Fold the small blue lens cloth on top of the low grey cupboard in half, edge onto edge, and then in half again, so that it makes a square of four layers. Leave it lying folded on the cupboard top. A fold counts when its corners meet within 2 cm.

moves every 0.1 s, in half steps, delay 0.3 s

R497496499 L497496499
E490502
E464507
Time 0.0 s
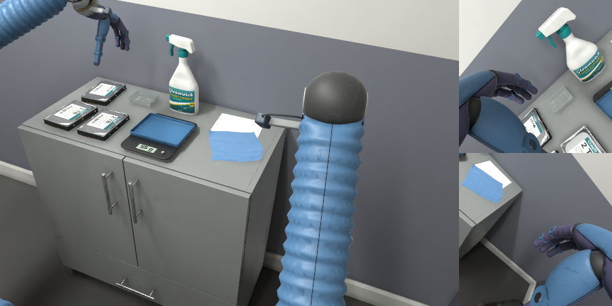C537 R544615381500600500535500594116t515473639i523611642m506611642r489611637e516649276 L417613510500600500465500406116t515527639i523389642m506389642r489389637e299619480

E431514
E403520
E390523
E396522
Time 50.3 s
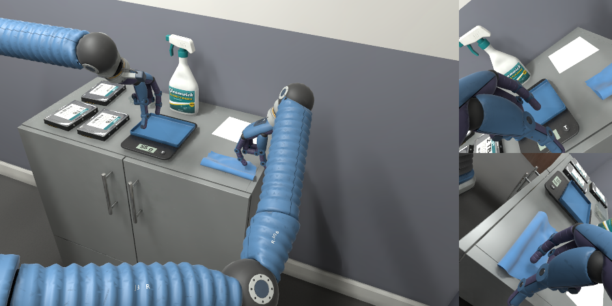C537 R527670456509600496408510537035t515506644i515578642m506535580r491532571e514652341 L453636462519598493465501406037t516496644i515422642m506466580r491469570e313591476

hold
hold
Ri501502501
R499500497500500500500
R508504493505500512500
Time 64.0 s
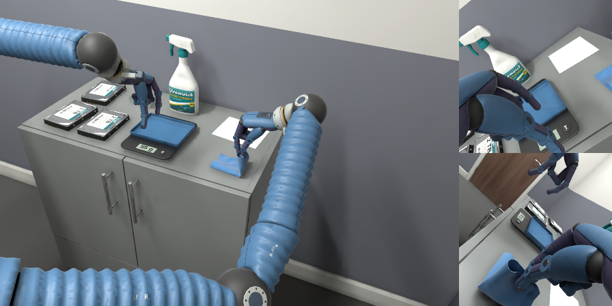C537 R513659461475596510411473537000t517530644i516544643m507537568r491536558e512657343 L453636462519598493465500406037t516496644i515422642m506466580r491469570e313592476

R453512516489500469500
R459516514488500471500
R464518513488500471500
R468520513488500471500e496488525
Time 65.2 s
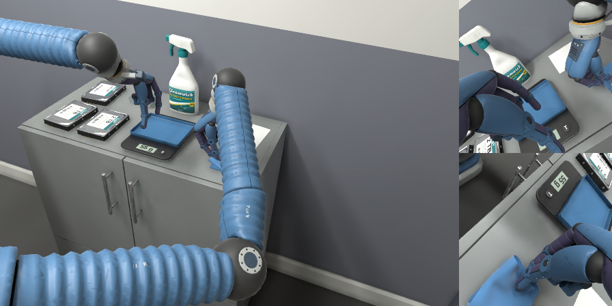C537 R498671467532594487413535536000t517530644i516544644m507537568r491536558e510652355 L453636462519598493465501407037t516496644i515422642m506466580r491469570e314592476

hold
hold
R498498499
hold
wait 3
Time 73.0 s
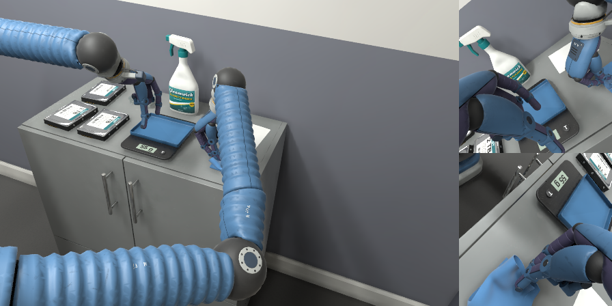C537 R499670467532594487413534536000t517530644i516544644m507537568r491536558e510651355 L453636462519598493465501406037t516496644i515422642m506466580r491469570e314592476

hold
hold
hold
R498496499
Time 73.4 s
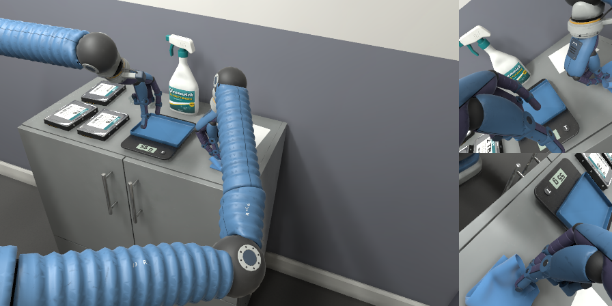C537 R499671469532594487413534536000t517530644i516544644m507537568r491536558e509651356 L453636462519598493465501406037t516496644i515422642m506466580r491469570e314592476

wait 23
Rm500500498
R498492499503500504500t499510500i501490495m500499499r500499501
R498490499503502506500t498496501i499507498m500497504r500498506
R496488498504502509500t498483500i499524499m500497509r500498506
R496488498504500509500t498479499m500499506r500497509
R498488499504500509500i500521500m500500503r500498508
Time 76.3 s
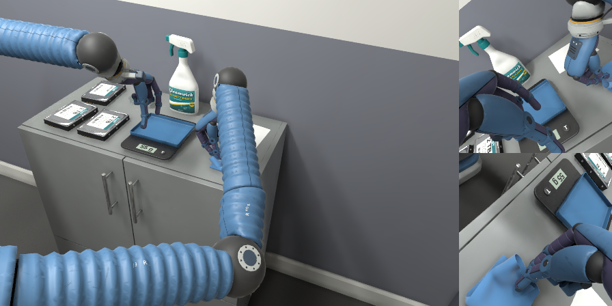C537 R499670469530595488413532537000t517530644i515545643m507537569r491535559e510652355 L453636462519598493465501406037t516496644i515422642m506466580r491469570e314592476

R498490499504500509500m500500503
R497492501504500509500
R496492500504500509500i500501500m500500503
R496492498504500509500
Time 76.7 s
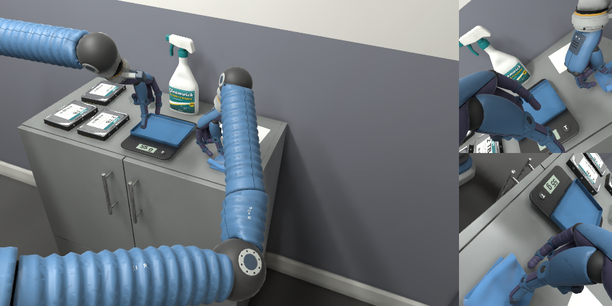C537 R499669469523597490411525538027t516511644i515572642m506534575r491531570e510653354 L453636462519598493465501406037t516496644i515422642m506466580r491469570e314592476

R496492498504500509500m501500503
R496488500504500509500
R496486500504500509500m500500503
R496482500504500509500
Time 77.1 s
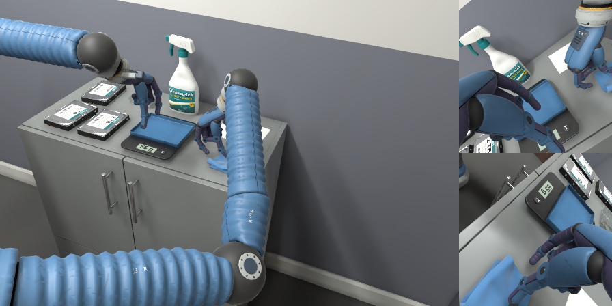C537 R498668469516598493409518538030t516509644i515574642m506534577r491532571e510654353 L453636462519598493465501406037t516496644i515422642m506466580r491469570e314592476

R496476500504500509500m500500503
R496466498
R500464496501500503500
R511474479501500503500
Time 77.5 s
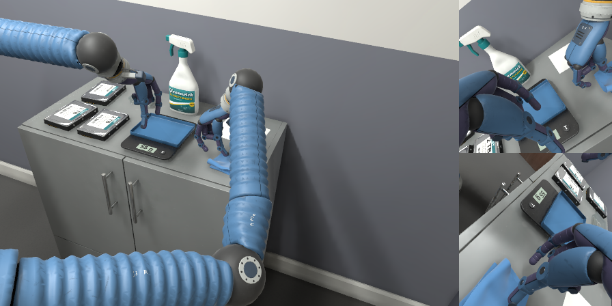C537 R497666469509599496408510539030t516509644i515574642m506534578r491532571e510654353 L453636462519598493465501406037t516496644i515422642m506466580r491469570e314592476

R522490462501500503500
R527508453503500504500
R525522457502500505500
R517532468502500505500
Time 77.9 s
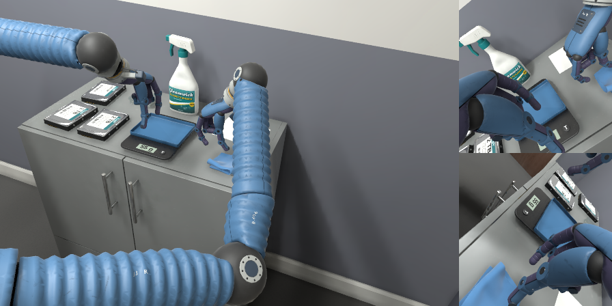C537 R499661466507600497408507539030t516509644i515574642m506534579r491532571e511653349 L453636462519598493464501407037t516496644i515422642m506466580r491469570e314592476

R510536481502500505500
R503532490502500505500
R500520496
R499508497501500503500
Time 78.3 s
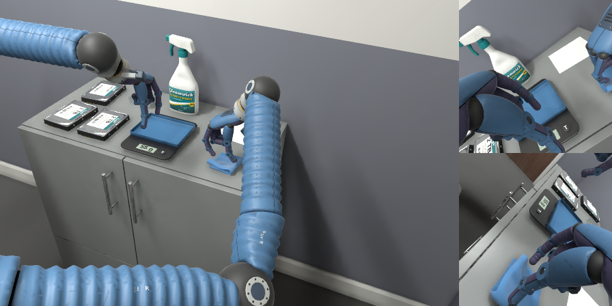C537 R504666459503600499408503539030t516509644i515574642m506534579r491532571e513657341 L453636462519598493465501406037t516496644i515422642m506466580r491469570e313592476

hold
hold
hold
R501462498502504501500e504486505
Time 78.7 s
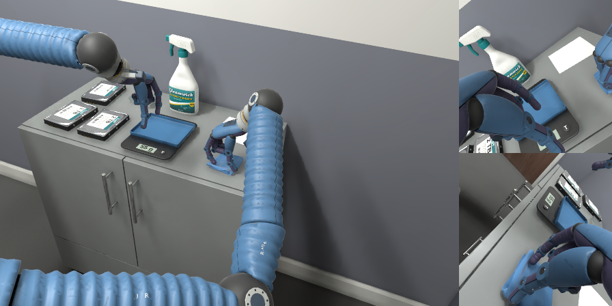C537 R504671458500600500408500539030t516509644i515574642m506534579r491532571e513658339 L453636462519598493465501407037t516496644i515422642m506466580r491469570e314592476

R507430495503508504500
R516414491503510504500
R522420489503510504500
R533424486503512504500
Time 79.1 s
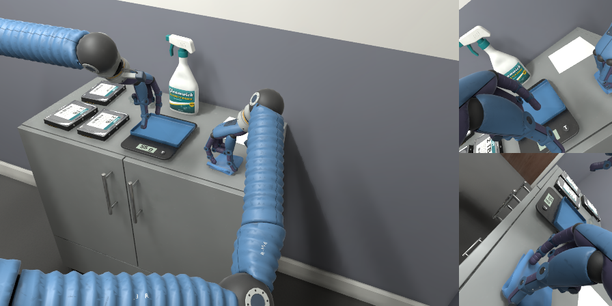C537 R505666458499600501409499541030t516509644i515574642m506534579r491532571e514655339 L453636462519598493465500407037t516496644i515422642m506466580r491469570e314592476

R541430483502512505500
R544436480502510505500
R545446479503510504500
R544454480503510504500
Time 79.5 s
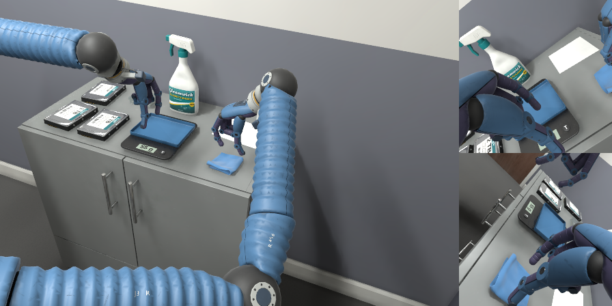C537 R511650456496600503413495548030t516509644i515574642m506534579r491532571e516649338 L453636462519598493465501406037t516496644i515422642m506466580r491469570e314592476

R539462482503510504500
R522478489
R506490497502502501500
hold
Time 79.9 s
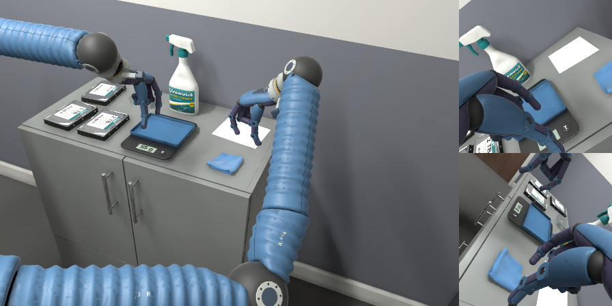C537 R521640452492600505417491554030t516509644i515574642m506534579r491532571e518645336 L453636462519598493465501406037t516496644i515422642m506466580r491469570e313592476

hold
R496494498
hold
hold
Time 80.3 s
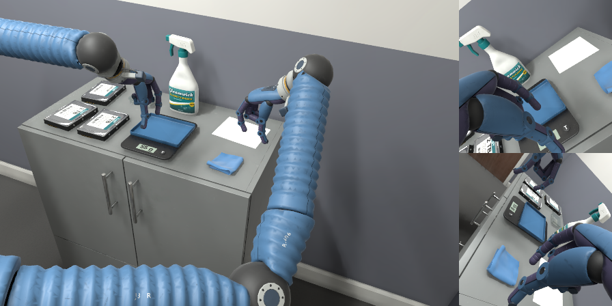C537 R523638451492599506418490556030t516509644i515574642m506534579r491532571e518645336 L453636462519598493465501406037t516496644i515422642m506466580r491469570e313592476

hold
hold
hold
hold
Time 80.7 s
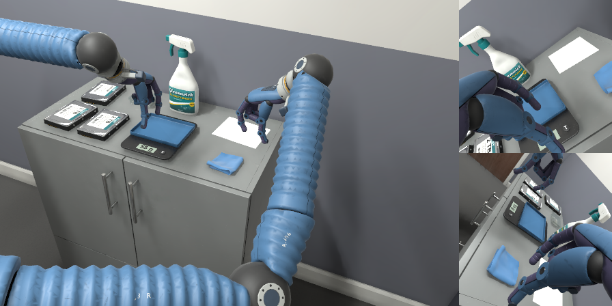C537 R523638451492599506418490556030t516509644i515574642m506534579r491532571e518645336 L453636462519598493465501407037t516496644i515422642m506466580r491469570e313592476

hold
hold
hold
hold
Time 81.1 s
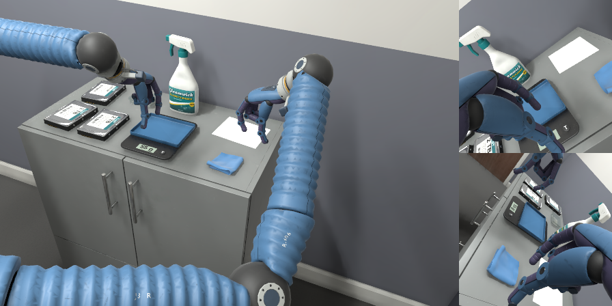C537 R523638451492599506418490556030t516509644i515574642m506534579r491532571e518645336 L453636462519598493465501407037t516496644i515422642m506466580r491469570e313592476

done
